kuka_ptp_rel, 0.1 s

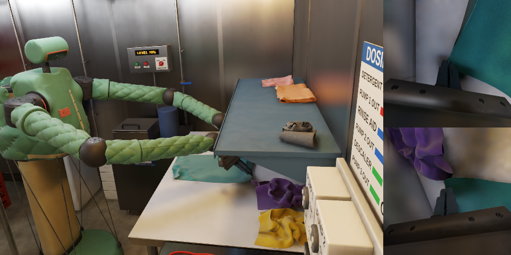R joints 80 22 -89 65 -131 47 -41, 1127 -79 959, 71 11 -69, -68 -10 -72, 2. L joints 76 30 -84 72 41 -55 -33, 1102 180 959, 72 2 -69, -69 -2 -72, 2. Torso joints 719. Base. Camera 1308 -1340 1646, -30 89 -34, 95 30 -8

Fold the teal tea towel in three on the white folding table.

R: PTP_REL {A1 0.18, A2 0.46, A3 0.05, A4 0.99, A5 -0.16, A6 0.48, A7 0.39}
R: GRIP(0.7)
L: PTP_REL {A1 0.10, A2 0.26, A3 0.07, A4 0.75, A5 -0.08, A6 -0.48, A7 0.26}
L: GRIP(0.9)
